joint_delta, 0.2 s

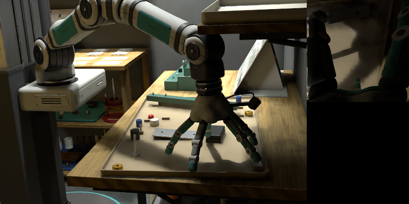R joints 36 57 51 2 67 109, 666 -425 26, 9 -3 -100, -82 -57 -6, 158, tips 0 -102 140, 113 -37 129, 68 93 130, -67 93 131, -111 -36 130. Torso joints 484. Base. Camera 762 -1355 438, -24 93 -29, 97 23 -6

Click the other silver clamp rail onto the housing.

R496520468485528509500t500500500i500500500m500501499r499502498l499500499
